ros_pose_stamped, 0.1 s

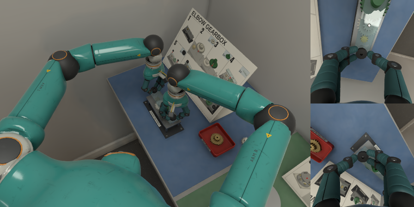R 464 -32 104, 0 2 -100, -16 99 2, 20, tips 0 -19 145, 12 18 146, -12 18 146. L 563 89 104, 0 0 -100, -88 47 0, 22, tips 0 20 145, 12 -18 146, -12 -20 146. Base. Camera -32 -160 895, 54 22 -81, 37 -93 -1
right_pose: {position: {x: 0.4644, y: -0.0320, z: 0.1038}, orientation: {x: -0.079, y: 0.997, z: 0.008, w: 0.001}}
right_gripper: {position: 0.0201}
right_thumb: {thumb_x: 0.0000, thumb_y: -0.0192, thumb_z: 0.1445}
right_index: {index_x: 0.0115, index_y: 0.0181, index_z: 0.1460}
right_middle: {middle_x: -0.0115, middle_y: 0.0179, middle_z: 0.1460}
left_pose: {position: {x: 0.5634, y: 0.0887, z: 0.1036}, orientation: {x: -0.513, y: 0.858, z: 0.002, w: 0.001}}
left_gripper: {position: 0.0216}
left_thumb: {thumb_x: 0.0000, thumb_y: 0.0198, thumb_z: 0.1448}
left_index: {index_x: 0.0115, index_y: -0.0181, index_z: 0.1459}
left_middle: {middle_x: -0.0115, middle_y: -0.0197, middle_z: 0.1464}
base: {forward: 0.0000, left: 0.0000, turn_left: 0.000}

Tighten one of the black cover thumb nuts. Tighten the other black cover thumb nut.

right_pose: {position: {x: 0.4643, y: -0.0320, z: 0.1058}, orientation: {x: -0.118, y: 0.993, z: 0.008, w: 0.001}}
right_gripper: {position: 0.0263}
right_thumb: {thumb_x: 0.0000, thumb_y: -0.0232, thumb_z: 0.1445}
right_index: {index_x: 0.0115, index_y: 0.0221, index_z: 0.1460}
right_middle: {middle_x: -0.0115, middle_y: 0.0219, middle_z: 0.1460}
left_pose: {position: {x: 0.5634, y: 0.0887, z: 0.1056}, orientation: {x: -0.547, y: 0.837, z: 0.002, w: 0.001}}
left_gripper: {position: 0.0279}
left_thumb: {thumb_x: 0.0000, thumb_y: 0.0238, thumb_z: 0.1448}
left_index: {index_x: 0.0115, index_y: -0.0221, index_z: 0.1459}
left_middle: {middle_x: -0.0115, middle_y: -0.0237, middle_z: 0.1464}
